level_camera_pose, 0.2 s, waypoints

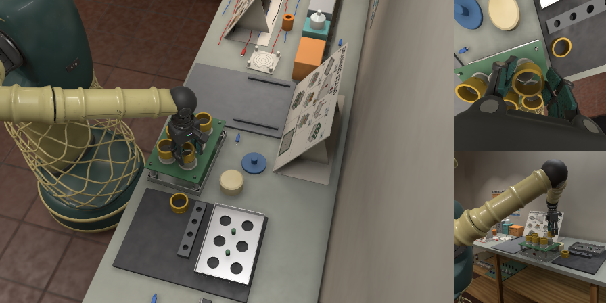R -131 1174 832, 0 100 0, -80 0 -59, 56. Camera 1354, -1 82 58, 100 1 0
R467793458500600500420500441056

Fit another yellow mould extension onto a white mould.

R471792470500600500413500451047
